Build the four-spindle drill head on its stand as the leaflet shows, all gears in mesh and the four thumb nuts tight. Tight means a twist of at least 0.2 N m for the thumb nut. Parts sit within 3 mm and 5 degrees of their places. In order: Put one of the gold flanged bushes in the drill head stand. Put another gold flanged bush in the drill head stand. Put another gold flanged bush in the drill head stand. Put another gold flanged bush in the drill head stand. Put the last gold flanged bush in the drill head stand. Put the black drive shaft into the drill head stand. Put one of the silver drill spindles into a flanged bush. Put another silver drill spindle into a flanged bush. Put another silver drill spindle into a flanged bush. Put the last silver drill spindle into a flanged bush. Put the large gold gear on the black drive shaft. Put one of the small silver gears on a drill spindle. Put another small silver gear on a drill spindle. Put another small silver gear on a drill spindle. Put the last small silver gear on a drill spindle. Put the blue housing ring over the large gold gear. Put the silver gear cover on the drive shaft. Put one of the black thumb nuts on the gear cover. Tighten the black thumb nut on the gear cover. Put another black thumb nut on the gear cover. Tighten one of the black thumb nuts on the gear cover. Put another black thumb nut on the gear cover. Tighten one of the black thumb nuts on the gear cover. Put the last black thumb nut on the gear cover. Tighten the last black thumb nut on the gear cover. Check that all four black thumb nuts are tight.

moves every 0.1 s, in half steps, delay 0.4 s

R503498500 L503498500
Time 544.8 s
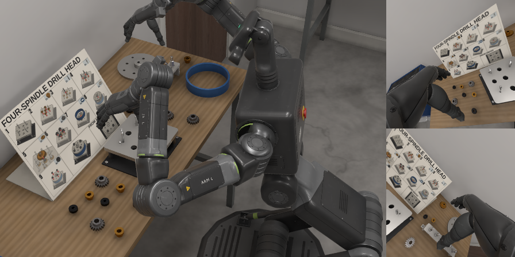C543 R458773641500600500403500522096t515488623i521606624m504606625r487607622l472604602e512765696 L449776544500600500598500478096t515512623i521394624m504394625r487393622l472396602e476777478

hold
Li501500500r500511501l500502501
Li502500500m501500500r500542494l502524507
Li502500500m502500500r502563467l506554496
Lr503551448l507561468
Ll505539455
Ll501511465
Ll500499484
Lr500499495l500499494
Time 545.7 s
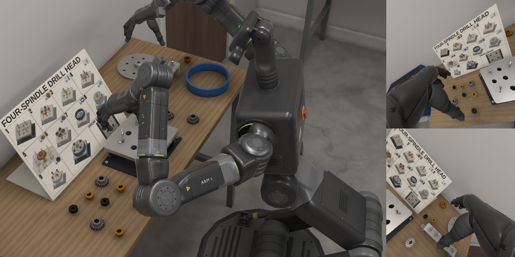C543 R458773641500600500403500522096t515488623i521606624m504606625r487607622l472604602e512765696 L449776544500600500598500478096t515512623i523395624m505394625r488437613l474423609e476777478

hold
Ri501500500r500489501l500498501
Ri502500500m501500500r500458494l502476507
Ri502500500m502500500r502437467l506446496
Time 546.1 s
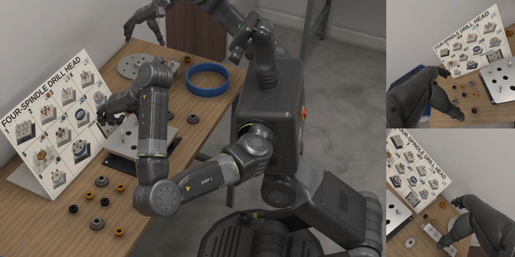C543 R458773641500600500403500522096t515488623i521606624m504606625r487607622l472604602e512765696 L449776544500600500598500478096t515512623i523394624m506394625r490461571l478461563e476777478

Rr503449447l507439468
Rr502477457l505461455
Rl501489465
Rr500500496l500500486
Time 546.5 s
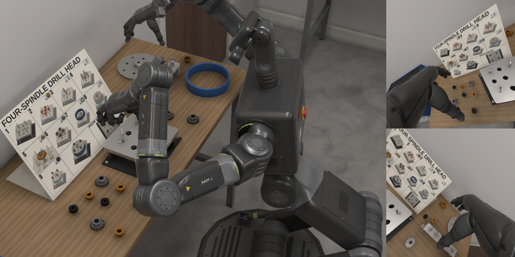C543 R458773641500600500403500522096t515488623i522605624m504606625r487590622l472598605e512765696 L449776544500600500598500478096t515512623i523394624m506394625r490460566l478461560e476777478

Ri501499500r500501495l500501494 Li501501500
R500504503500498500500t500501500m500499500r500500498l501500498 L501504502t500499500m500501500
R498512504500494500500i500498501r500500497l501501497e508504509 L498514501500502500500i500502501e508504491
R494526508500490500500t500504501i500497501m500495500e519508518 L496530501500504500500i500503501e520506475
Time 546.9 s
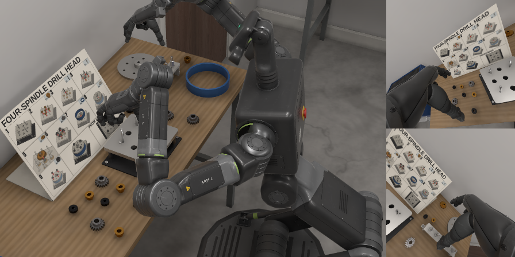C543 R458773641500600500403500522096t515488623i523606624m506606625r490540571l479538566e512765696 L449776544500600500598500478096t515512623i523394624m506394625r490460566l478461560e476777478

R489538512498486501500t500506502i500495501m500499500e525512526 L496544501500506500500t500490503i499509502m500506501r500500499l500500498e528506465
R483554517500480500500t500516504i500491502m500494501r500500498l500500498e522528529 L493562501500508500500t500494501i500504500m500503500l500500499e530518464
R479560521500476500500t500507500i500496500m500496500r500500499l500499500e519542528 L490572501500510500500t500492501i500504500m500505500
R477566522498474501500t500508499i500493499m500490499l500500501e518548527 L489578502501510502500t500492499i500502499m500508499
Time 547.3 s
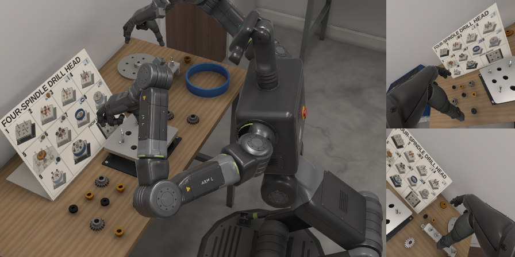C543 R457774641500600500402500520096t515489623i524605625m506606625r490540568l479539561e513766696 L449778544500600500597500477096t515512623i524395624m506394625r490460566l478461560e477778478

R476570521498472501500t500501500i500501500m500499500l500500501 L490584501501510502500t500497500i500505500m500511500r500500501
R477568522498472501500t500512501i500493501m500492500r500501498l500501498 L489582502500510500500t500494500i500509500m500512500
R479572521500474500500t500500499i500497499m501497500r500501500l501500500 L488584505500510500500t500495500i500505500m500505500
R479572521500474500500t500503498i500492499m501491500r500500501 L487582506500510500500t500489500i500508500m500507500
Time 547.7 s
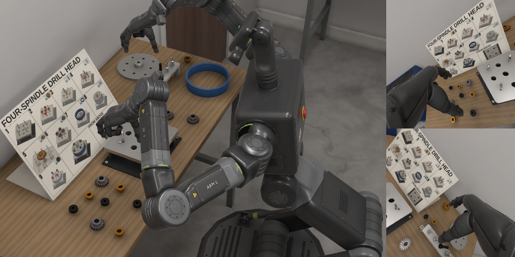C543 R454784644501600500400500507082t515501626i524596626m506600626r490540566l479539559e517771702 L447790545500600500596500472088t515504625i523402626m506399626r490460566l478461559e482781471

R479570521501474502500t500502498i500493499m500489500l500500501 L487580500501510502500t500490500m500505500
R480562520500476503500t500509500i500489500m500488500 L489574499501510502500t500490500i500509500m500510500
R483556517498478501500t500507500i500493500 L490566501498508501500t500497500i500505500m501505500
R488542513498482501500t500512499i500494500m500496499r500500499l500500499 L493550501498506501500t500498500i500505500m501505500
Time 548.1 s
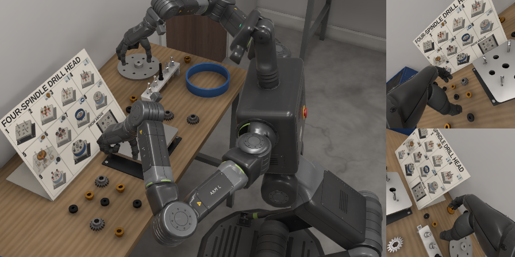C543 R448800649501600500401501487068t515508626i524590626m506592625r490540565l479539558e521781707 L444808545500600500594499465070t515496625i523411626m506412625r490460566l478461559e487789466

R491528508500488500500t499500500i500498500m500498500r500501500l501500500 L494534500t500497500i500505500m500505500
R495514504500494500500t500503500i500495500m500495500r500501500 L499518498501502502500i500505500m500504500
Rt500502500r500500501 Lt500500499i500501500m500501500
Rt501515498i499493499m500494499r500500499l500500499 Lt500491498i500505499m500505499r500500498l501500499
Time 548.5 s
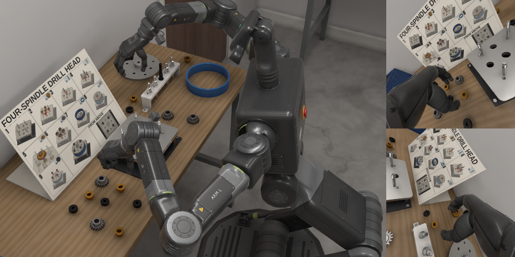C543 R444813652500600500405500470052t515513625i524580625m506580625r490540566l478539560e523789709 L441824545500600499591500458051t515486625i523419626m506420625r490460566l478461559e491795463

Rt500501500i500499500m500499500r500499500l500499500 Lt500498500i500501500m500501500r500500499l501500500
Rt500507499i500496499m500496499r500500499l500500499 Lt500494499i500504499m500503499
Rt500494501i501502501m500501501r500500501l500500501 Lt500503501i500499501m500498501r500500501l500500501
Li500499500m500498500
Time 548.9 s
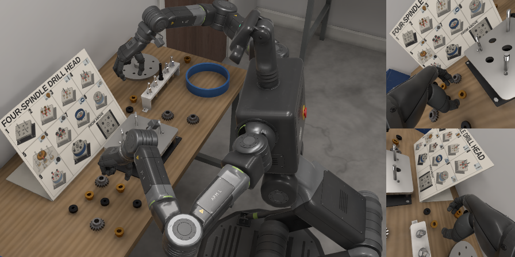C543 R442818654500600500407500464043t515517624i524575625m506575625r490541566l479539559e524792709 L440829545500600500590500457045t515483625i523424626m506424625r490460566l478461559e492796462

R504496499t500495501 L503494500
Ri500501500m500501500
R503496500
hold
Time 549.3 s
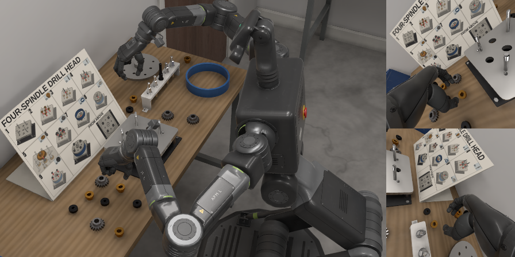C543 R442818654500600500407500464035t515523624i524573625m506573625r490540566l479539559e524792709 L440829545500600500590500457039t515480624i523426625m506426625r490460566l479461559e492796462

hold
R503502500500498500500 L503500500
R503508500 L503504500
R503518500500498500500 L501508502
R503526500500496500500 L501512502
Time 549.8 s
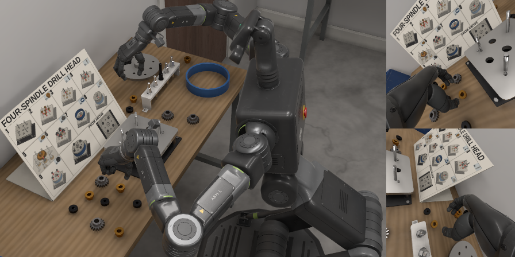C543 R442817654500600500407500464040t515519625i524575626m506574625r490540566l479539560e524792709 L440829545500600500590500457042t515481625i523425625m506425625r490460566l479461560e492796462

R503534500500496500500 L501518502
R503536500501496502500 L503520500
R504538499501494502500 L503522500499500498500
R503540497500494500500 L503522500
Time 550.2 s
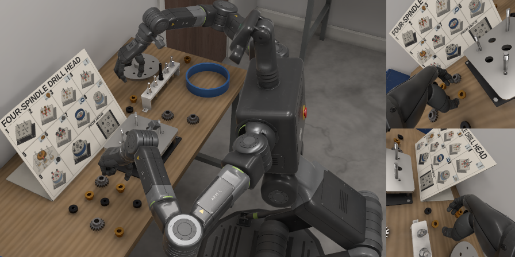C543 R443820654500600500407500463040t515519625i524575626m506574625r490540566l479539560e524793709 L440830546499600500590500457042t515482625i523425625m506424625r490460566l479461560e492796462

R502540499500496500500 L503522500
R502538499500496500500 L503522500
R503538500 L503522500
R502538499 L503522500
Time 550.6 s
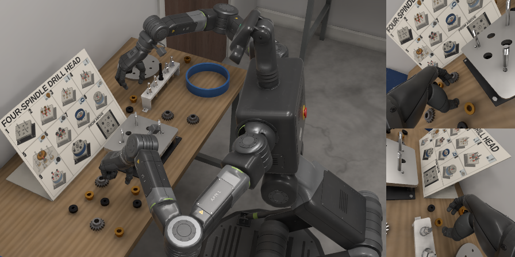C543 R443828653500600500409500459040t515519625i524575626m506574625r490540566l479539560e525796710 L440835546500600499590499457042t515482625i523425625m506424625r490460566l479461560e492798462

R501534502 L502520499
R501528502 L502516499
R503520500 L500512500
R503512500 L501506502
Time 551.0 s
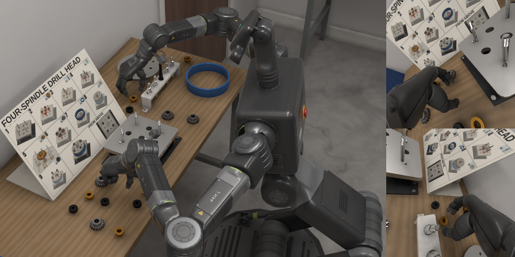C543 R443837653500600500410500457040t515519625i524575626m506574625r490540566l479539560e526800710 L441840546500600499590499457042t515482625i523425625m506424625r490460566l479461560e493799462

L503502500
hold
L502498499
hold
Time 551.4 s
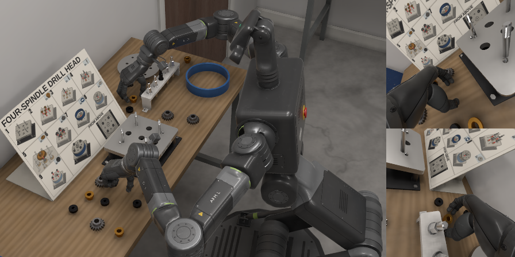C543 R443843653500600500410500457040t515519625i524575626m506574625r490540566l479539560e527802710 L440844546500600499590499457042t515482625i523425625m506424625r490460566l479461560e493800462

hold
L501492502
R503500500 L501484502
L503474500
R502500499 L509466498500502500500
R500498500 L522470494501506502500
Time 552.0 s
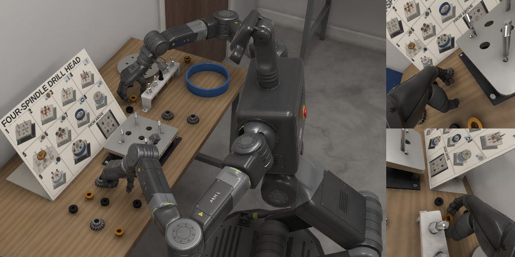C543 R443843653500600500410500457040t515519625i524575626m506574625r490540566l479539560e527803710 L440844546500600499590499457042t515482625i523425625m506424625r490460566l479461560e493801462

L539480490501512502500
L548488488500514500500
L551494488502514499500
R500498500 L551498488502514499500
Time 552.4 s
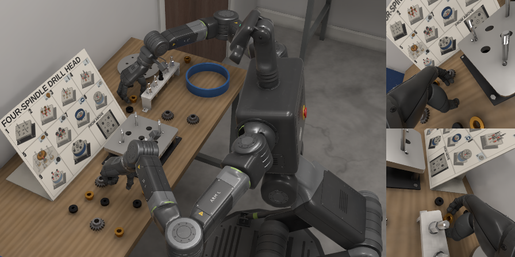C543 R443844653500600500410500457040t515519625i524575626m506574625r490540566l479539560e527803710 L441839546500600499590499456042t515482625i523425625m506424625r490460566l479461560e493799462

L552498490500516500500
R498498501 L552504490500516500500
L546512489500514500500
R500498500 L530522492
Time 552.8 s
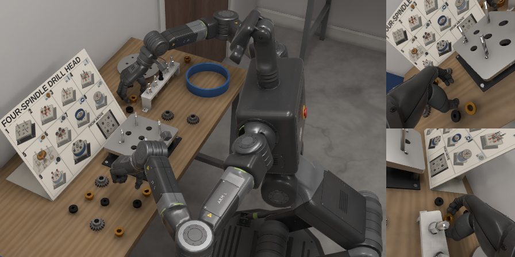C543 R443843653500600500410500457040t515519625i524575626m506574625r490540566l479539560e527803710 L450837543500600500586500448042t515482625i523425625m506424625r490460566l479461560e500796457

R500498500498502501500 L514528498
R500500500 L506526500
L503516500
L502506499
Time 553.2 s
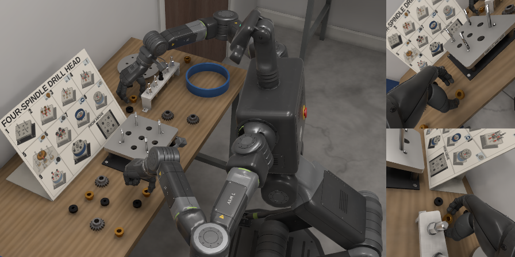C543 R442844654500600500410500457040t515519625i524575626m506574625r490540566l479539560e527803710 L460838541500600500579500439042t515482625i523425625m506424625r490460566l479461560e510793453

hold
hold
L501498502
hold
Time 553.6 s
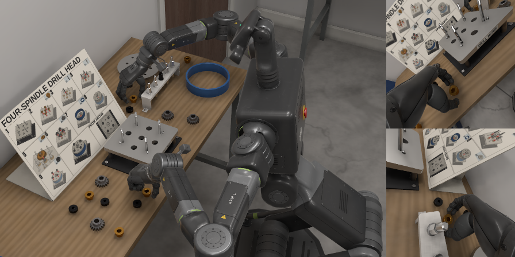C543 R442844653500600500409500458040t515519625i524575626m506574625r490540566l479539560e527803710 L461843541500600500579500439042t515482625i523425625m506424625r490460566l479461560e511794452

L501498504
Rt500504500i500496500m500497500 L501498504t500497500i500502500m500502500
Rt500506500i500494500m500495500 L501498504t500494500i500504500m500504500
Rt500506500i500494500m500495500 Li500504500m500504500
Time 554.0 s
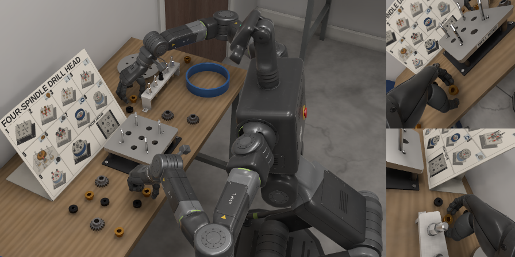C543 R442844653500600500409500458040t515519625i524575626m506574625r490540566l479539560e527803710 L461844541500600500579500439042t515482625i523425625m506424625r490460566l479461560e511794452

Rt500505500i500494500m500495500 Lt500495500i500504500m500504500
Rt500505500i500494500m500495500 Lt500496500i500504500m500504500
Rt500505500i500494500m500495500 Lt500496500i500504500m500504500
Rt500500499m500495500 Lt500496500i500504500m500504500
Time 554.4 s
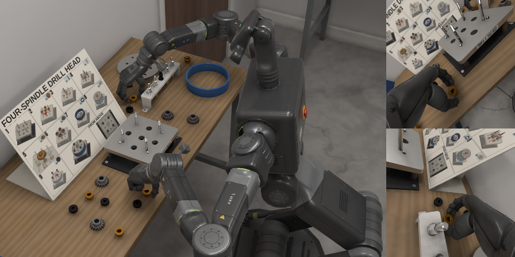C543 R442844653500600500409500458032t515523625i524570626m506571625r490540566l479539560e527803710 L461844541500600500579500439036t515478625i523428625m506427625r490460566l479461560e510794453

Ri499499499m500495500 Lt500495500i500504500m500504500
Rt500507498i499495498m500498499r500500499 Lt499500500i500504500m500504500
Rt501517496i499493498m500497498r500500497l500500498 Lt500497499i500501500m500501500
Rt501520495i499491498m500496497l501500497 Lt501488496i499504498m500504498r500500498l500499498
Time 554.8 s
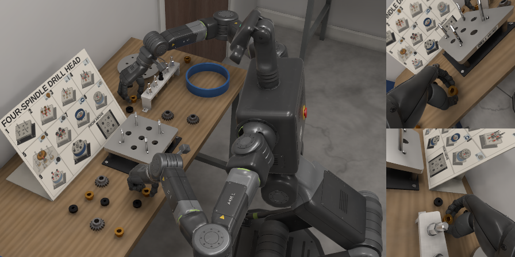C543 R442844653500600500409500458023t515527625i524565626m506565626r490540566l479539560e527803710 L461844541500600500579500439026t515473625i523433625m506432625r490460566l479461560e510794453

Rt502517496m499494498r500500497 Lt502479494i499507498m500507497r500500497l501500497
Ri498490497m499493497r500500497l501501497 Lt502478493i499509497m499509496l501500497
Rr500500497 Li499510497m499510496r500500497l501500497
Ri498489497r500500497l500500498 Lm499511496r500500497
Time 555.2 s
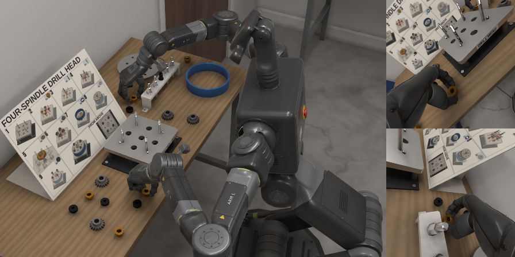C543 R442844654500600500409500458021t514528624i524564626m507564625r490540565l478539559e527803710 L461844541500600500579500439023t515473625i524435625m506434625r490460566l479461560e510794453

Rm500495498r500500497l500500498 Lr500500497l500500498
Lr500500497l500500498
R501496502r500501497l500501498 L503496500
R501488502 L502492499r500499497l500499498
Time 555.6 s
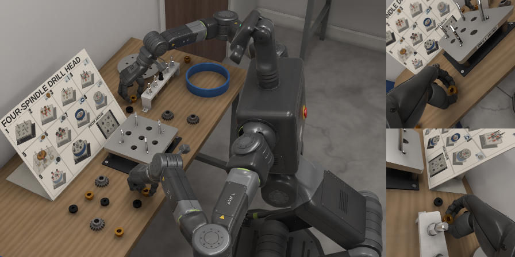C543 R442844653500600500409500458020t514529624i524564626m506563625r490540561l479540555e527803710 L461844541500600500579500439020t515469624i524435625m506434625r490460562l479461556e510794453

R502474499 L500488500
R502454499r499501499l500501498e494476502 L501482502
R501436502 L503474500r499499499l500499499
R500420500 L503468500
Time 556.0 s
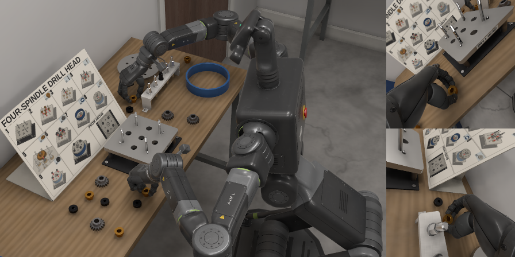C543 R442844654500600500409500458020t514529624i524564626m506563625r490541558l479540553e527803710 L461844541500600500579500439020t515469624i524435625m505434625r491460559l479461553e510794453

R499410496t503516496r500502499 L502462499
R498410483500502500500 L500464500i498510497r500499499l500499499
R499418469500506500500 L496464498
R502426451500510500500 L493468498500498500500
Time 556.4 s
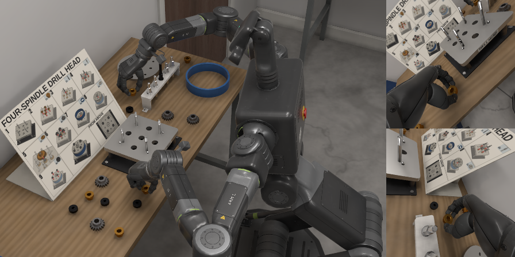C543 R442834654500600500409500458020t514529624i524564626m506563625r490542557l478542551e526799710 L461840541500600500579500439020t515469624i524435625m505435625r490459557l479459552e510794453

R505436438500514500500 L492468497500494500500
R505448427500514500500 L489470496500490500500
R503456421500514500500 L485468495500488500500
R503470418500512500500 L483472496500488500500e484494506
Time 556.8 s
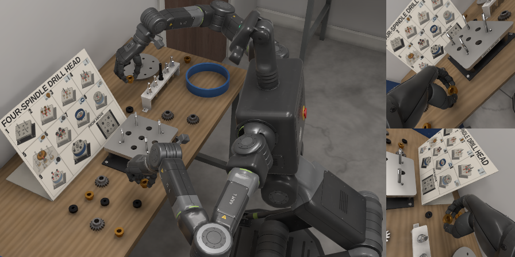C543 R441816649500600500408500461020t515529624i524564626m506563625r490543556l478542551e521792708 L460832541500600500579500439020t515469624i523435625m505435625r490458556l478458551e509793453

R506482413501510502500 L480472496500488500500
R507492410500508500500 L481472493500488500500
R508498411500508500500 L482472492500488500500
R508502411500508500500 L482470494500486500500
